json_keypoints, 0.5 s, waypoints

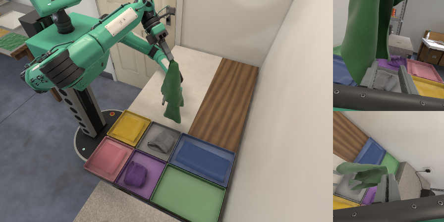R 617 -9 528, 67 -25 -70, 48 -56 67, 3. L 591 32 184, 19 -98 -5, -98 -19 0, 41. Base. Camera 883 -601 1013, -26 55 -79, 90 43 0
{"right": {"points": [536.4, 21.6, 611.8, 611.5, -2.4, 520.6, 622.5, -15.3, 536.0]}, "left": {"points": [567.6, 149.7, 189.9, 560.4, 26.1, 184.0, 620.7, 38.0, 183.9]}, "base": [0.0, 0.0, 0.000]}

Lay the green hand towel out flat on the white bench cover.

{"right": {"points": [536.1, 21.6, 611.9, 612.0, -3.2, 521.8, 621.7, -14.5, 535.2]}, "left": {"points": [568.0, 148.1, 190.1, 560.9, 24.8, 183.9, 620.3, 36.1, 184.1]}, "base": [0.1, 0.0, 0.000]}
